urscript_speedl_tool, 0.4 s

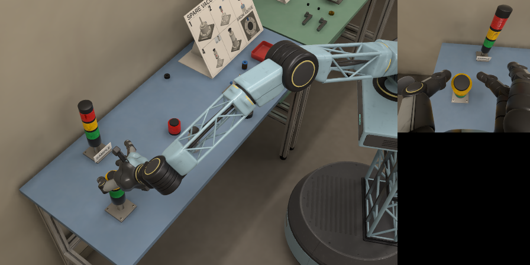R -276 1227 870, -64 61 48, 59 -2 81, 58, tips 0 -41 175, 30 103 172, 0 41 178, -30 103 172. Camera 1441, 0 77 64, 100 0 0

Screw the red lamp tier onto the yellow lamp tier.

speedl(in_tool([0.111, 0.156, 0.069, 0.51, -0.02, -0.43]), a=5)
rq_move(139)
set_thumb([0.000, 0.000, 0.003])
set_index([0.000, 0.033, -0.025])
set_middle([0.000, 0.000, 0.000])
set_ring([0.000, 0.023, -0.018])
